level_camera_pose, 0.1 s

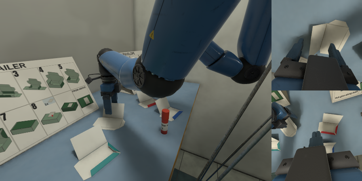R 54 118 581, -37 89 26, 59 0 81, 0. L -117 273 513, 0 100 0, -15 0 -99, 76. Base. Camera 321, -1 35 94, 100 2 0
R514530395463589526559500581000 L471568378500600500485500401076 B500500500

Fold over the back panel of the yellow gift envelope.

R514530395463589526559500581005 L470573377
